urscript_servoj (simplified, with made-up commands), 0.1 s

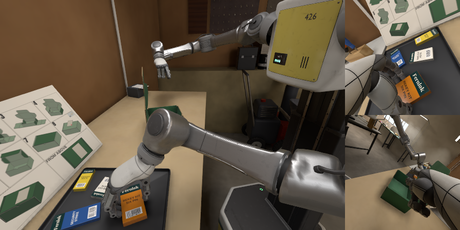R joints 30 77 -37 77 -46 81 84, 525 -416 1022, -1 24 -97, 0 97 24, 0, tips 30 105 101, 29 155 105, 5 37 83, -10 34 77. L joints 45 41 -60 96 24 -73 75, 710 204 872, 0 0 -100, -98 -18 0, 53, tips 13 -15 134, 25 -84 136, 6 -84 135, -12 -85 131. Torso joints 785. Camera 636 527 1263, -14 -89 -43, -98 17 -4
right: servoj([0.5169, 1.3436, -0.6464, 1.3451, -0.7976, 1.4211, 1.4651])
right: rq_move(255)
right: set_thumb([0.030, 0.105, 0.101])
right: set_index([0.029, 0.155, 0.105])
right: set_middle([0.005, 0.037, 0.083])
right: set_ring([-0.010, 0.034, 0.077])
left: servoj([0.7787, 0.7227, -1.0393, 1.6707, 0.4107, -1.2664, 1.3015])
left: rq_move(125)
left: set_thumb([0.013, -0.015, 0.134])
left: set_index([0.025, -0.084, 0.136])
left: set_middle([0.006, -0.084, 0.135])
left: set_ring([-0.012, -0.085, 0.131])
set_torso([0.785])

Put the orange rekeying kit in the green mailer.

right: rq_move(254)
right: set_index([0.029, 0.154, 0.105])
left: servoj([0.7821, 0.7251, -1.0365, 1.6777, 0.4155, -1.2733, 1.2998])
left: rq_move(160)
left: set_thumb([0.014, -0.034, 0.131])
left: set_index([0.025, -0.074, 0.134])
left: set_middle([0.006, -0.078, 0.134])
left: set_ring([-0.012, -0.082, 0.131])
